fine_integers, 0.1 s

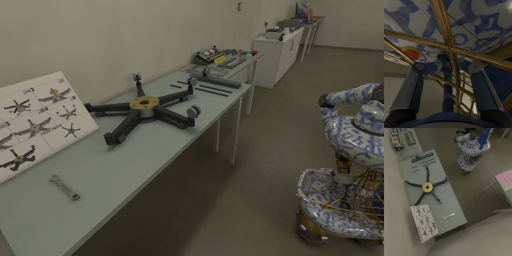R 11 55 313, -33 38 -86, -94 -16 29, 8, tips 0 -11 146, 10 6 146, -10 7 147. Base. Camera 303 1103 1296, 50 -66 -56, -81 -58 -3
1099,5488,31310,-22058,19957,7997,764,0,-1138,14631,1014,590,14624,-1043,661,14717,0,0,0

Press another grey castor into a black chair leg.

1555,5372,31274,-22974,19190,8098,0,0,-586,14349,288,210,14197,-75,37,14138,13,5,0
